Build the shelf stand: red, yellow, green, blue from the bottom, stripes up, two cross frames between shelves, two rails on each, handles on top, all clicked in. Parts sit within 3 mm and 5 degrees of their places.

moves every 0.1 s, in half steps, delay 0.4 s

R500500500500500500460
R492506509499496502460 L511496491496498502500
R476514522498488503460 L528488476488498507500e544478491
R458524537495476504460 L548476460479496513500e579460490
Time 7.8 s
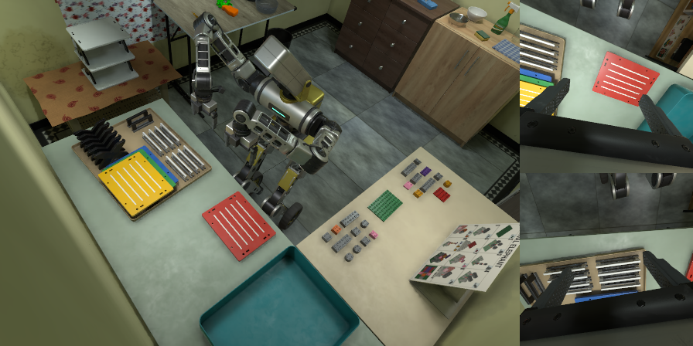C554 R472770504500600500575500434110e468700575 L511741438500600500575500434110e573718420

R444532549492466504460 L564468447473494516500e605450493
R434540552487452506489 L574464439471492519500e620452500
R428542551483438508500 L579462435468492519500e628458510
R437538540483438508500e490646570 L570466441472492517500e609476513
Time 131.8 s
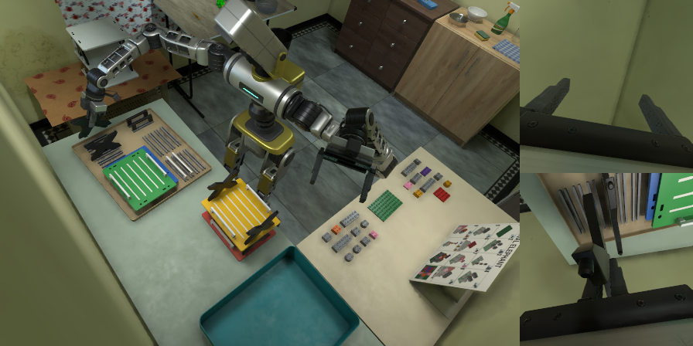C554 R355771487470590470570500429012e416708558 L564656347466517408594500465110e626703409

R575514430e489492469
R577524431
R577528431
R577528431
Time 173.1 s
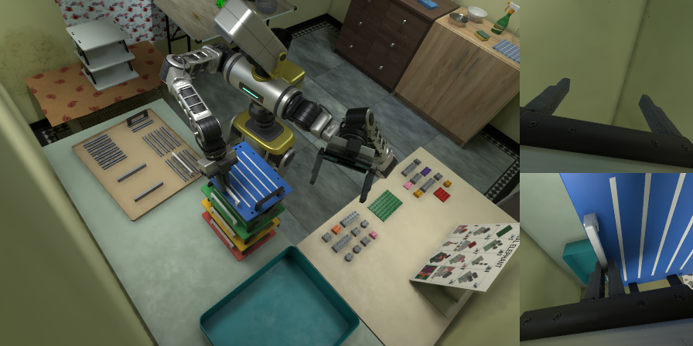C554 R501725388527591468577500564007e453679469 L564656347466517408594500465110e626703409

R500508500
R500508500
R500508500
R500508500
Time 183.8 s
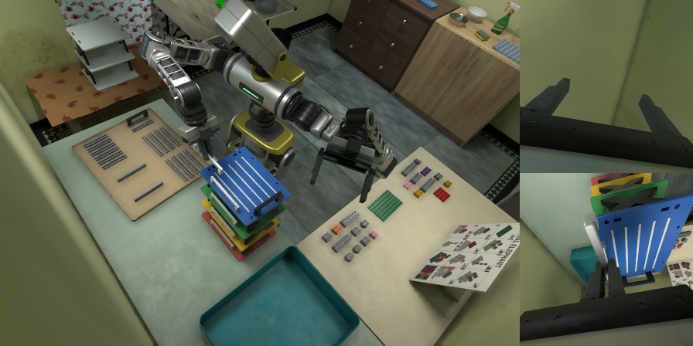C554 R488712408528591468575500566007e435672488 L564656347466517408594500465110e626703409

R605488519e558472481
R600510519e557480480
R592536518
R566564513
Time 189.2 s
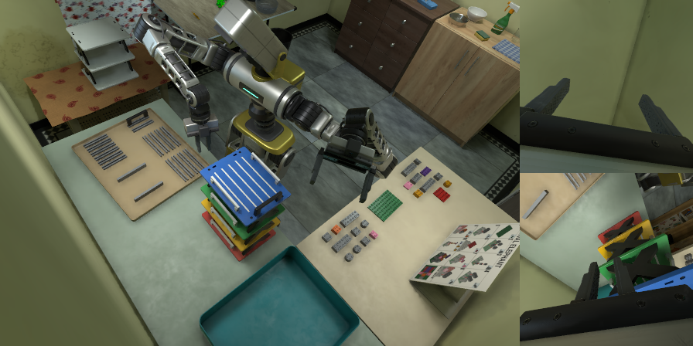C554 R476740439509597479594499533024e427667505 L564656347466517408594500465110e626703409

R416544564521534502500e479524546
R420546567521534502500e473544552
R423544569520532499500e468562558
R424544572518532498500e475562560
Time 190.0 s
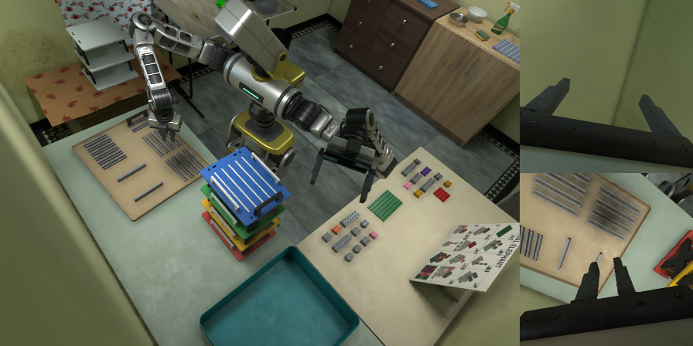C554 R439759464502600504599499487024e415680526 L564656347466517408594500465110e626703409

R440542583515526496500
R442542584513526494500e508538553
R445542586513524494500
R445542586512520493500
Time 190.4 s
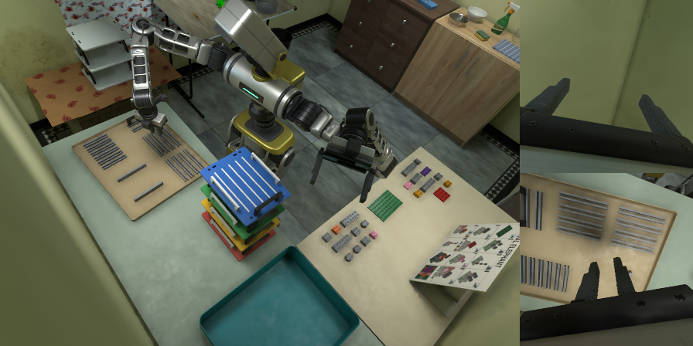C554 R424768481507598516593499464024e412693540 L564656347466517408594500465110e626703409

R446542584509518494500
R448542586508518496500
R445542586508516496500
R445542586508514496500
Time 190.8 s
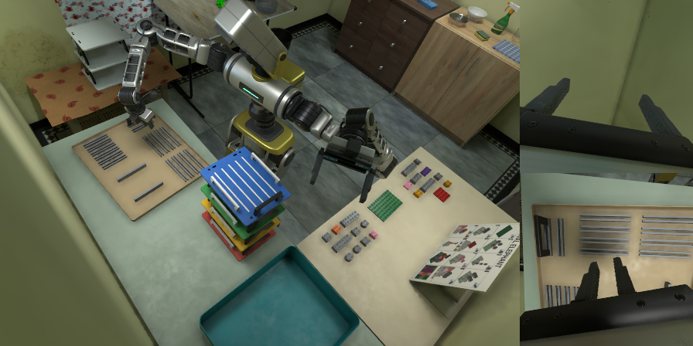C554 R412778499516596524585500447024e414700552 L564656347466517408594500465110e626703409

R447542583508512496500
R448540578505512496500
R455534568504510498500e503518502
R465526553503506499500
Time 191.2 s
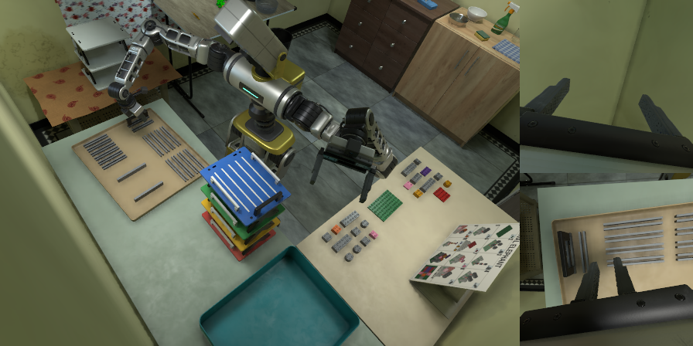C554 R400787517523593527577499436024e417705560 L564656347466517408594500465110e626703409

R478516533503504499500
R490506515
R498502503
hold
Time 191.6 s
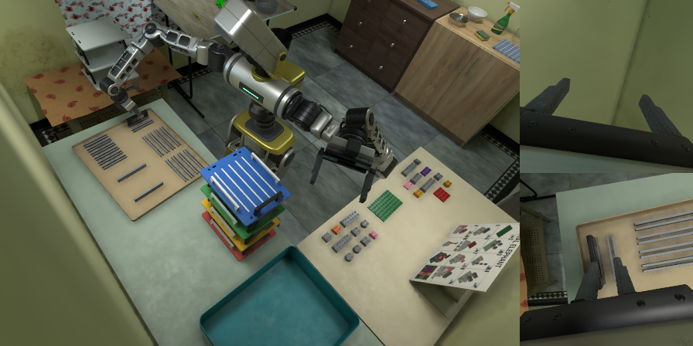C554 R389795534529591529571500430024e417708562 L564656347466517408594500465110e626704409

hold
R503518502
R505536503
R506546506
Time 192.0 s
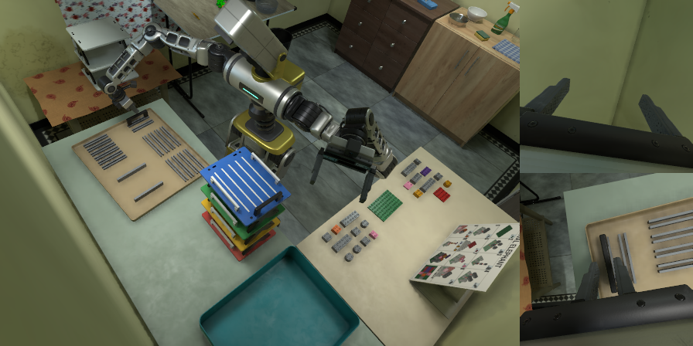C554 R386797538530591529570500428024e417709561 L564656347466517408594500465110e625703409

R507546504
R505542503
R503534502
R502518501
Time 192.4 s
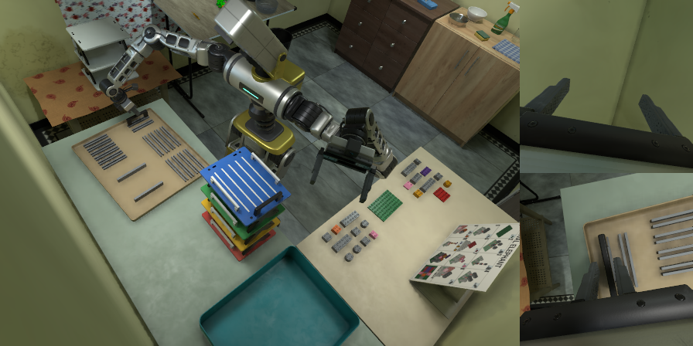C554 R387802539530591530570500429024e417710560 L564656347466517408594500465110e625704409

hold
R500500500
R500500500500500500476
hold
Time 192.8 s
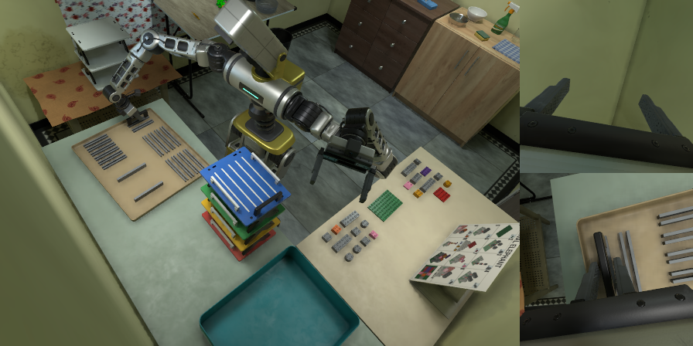C554 R388810540530591530570500428024e416714557 L564656347466517408594500465110e625704409

hold
hold
hold
hold
R500476500
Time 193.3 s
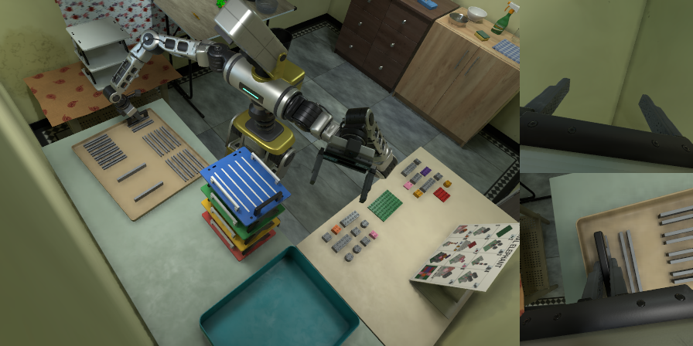C554 R388811540530591530570500428011e416714556 L564656347466517408594500465110e625704409

R500448500
R501420498
R505404496
R516400484
R531406468
R550422449
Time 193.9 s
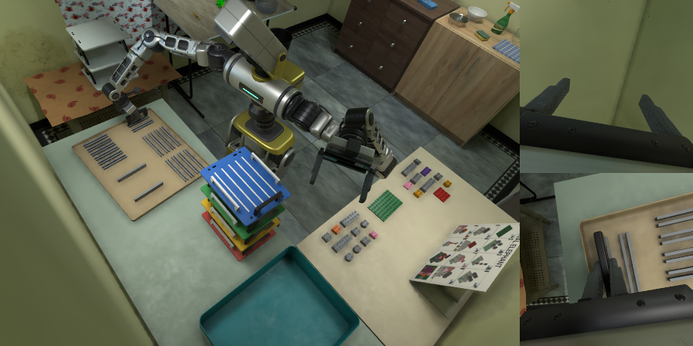C554 R388805540530591529570500429011e417712559 L564656347466517408594500465110e625704409

R565438435
R571450429
R573456426e491488482
R573458426499502497500e488486475
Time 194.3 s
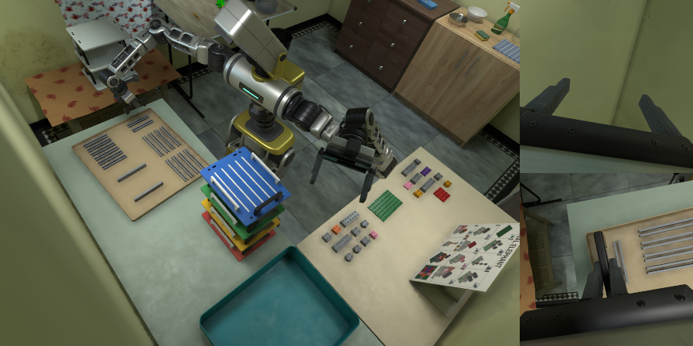C554 R391785536529591529570500429011e421708569 L564656347466517408594500465110e625704409

R571456425e486484467
R573456426e482484462
R573456426501502498500
R573458426
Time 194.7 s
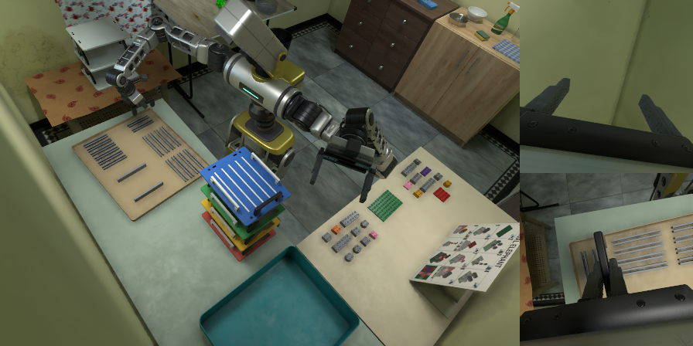C554 R406773522529591530570501429011e421706568 L564656347466517408594500465110e626703409

R573458426498502499500
R573456426498502499500
R573456426498504499500
R571456425e488468420
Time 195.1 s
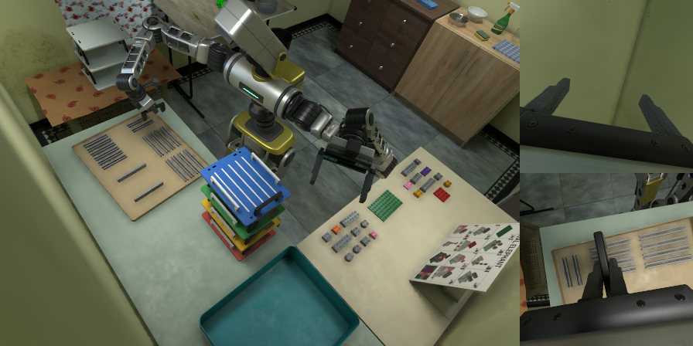C554 R421764506530591529569501428011e417702560 L564656347466517408594500465110e626703409

R571456425
R571456425500502500500
R573458426
R573456426499504497500
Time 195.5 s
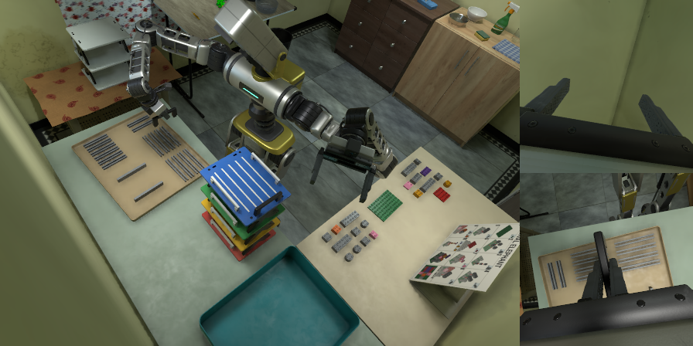C554 R437755491530591529568500427011e413698546 L564656347466517408594500465110e626703409

R570456427e520464412
R570456427
R572458428500502500500
R572456428
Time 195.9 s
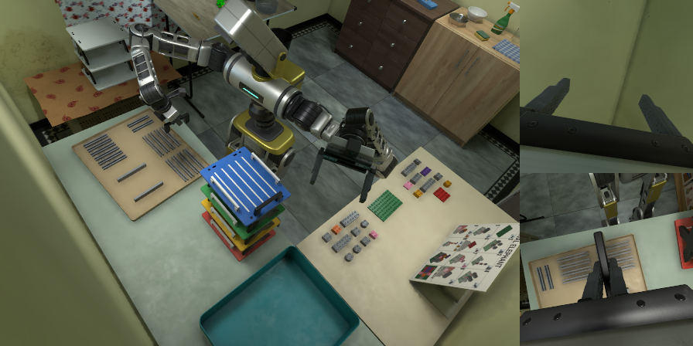C554 R452745475530591529567501426011e412691527 L564656347466517408594500465110e626703409

R570456427
R570456427497502501500
R572458428e560470424
R572458428
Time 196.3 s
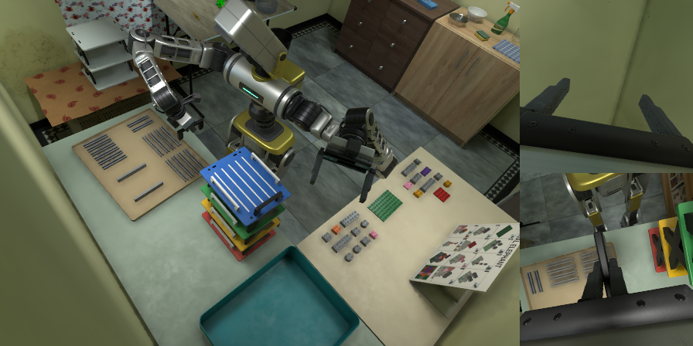C554 R467736459532590528566501425011e418684508 L564656347466517408594500465110e626703409

R572458428
R569466428
R562480436500502500500
R542508458
